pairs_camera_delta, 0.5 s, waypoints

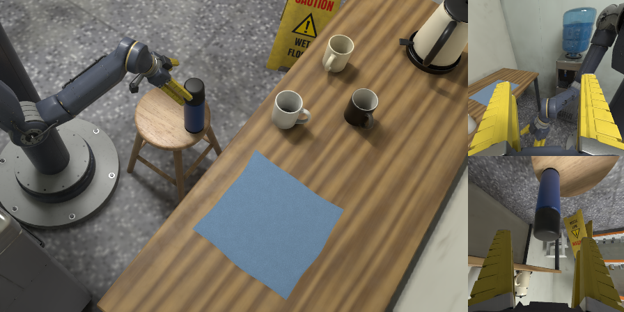R -171 -234 1515, 49 20 85, -35 -85 40, 110. L -238 -482 1172, -24 89 -39, -97 -26 -1, 110. Camera 2003, 7 -45 -89

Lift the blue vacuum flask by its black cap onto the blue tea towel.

R: position x=+37 y=+14 z=+65 rotation rx=+0.0 ry=-0.2 rz=-0.1 grip=+1 | L: position x=+0 y=+0 z=+0
